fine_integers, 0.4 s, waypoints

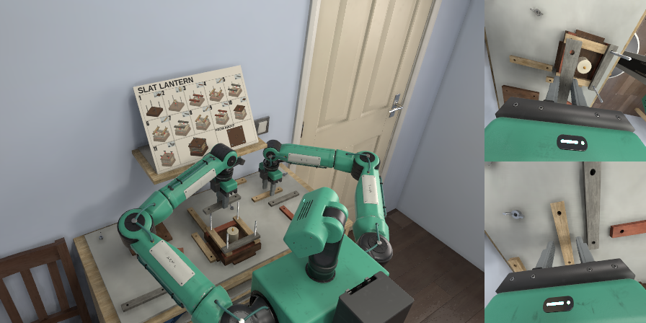R 647 -284 45, -1 1 -100, -100 0 1, 44. L 540 17 185, 0 0 -100, -100 -8 0, 23. Base. Camera -385 572 1139, 67 -46 -58, -54 -84 4
64748,-28401,4501,-22219,22199,141,4384,54012,1683,18491,-23051,21284,43,2290,0,0,0

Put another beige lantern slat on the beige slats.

64713,-28281,4583,-22303,22186,66,4384,54557,226,17190,-22196,22171,65,0,3,6,6
